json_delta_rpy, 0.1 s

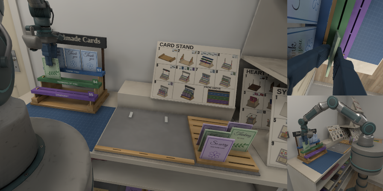R 706 57 211, 0 0 -100, -93 37 0, 13. Base. Camera -216 -193 478, 86 -25 -45, -24 -97 8

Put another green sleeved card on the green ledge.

{"arm": {"position": {"x": -0.5, "y": -0.7, "z": 12.6}}}
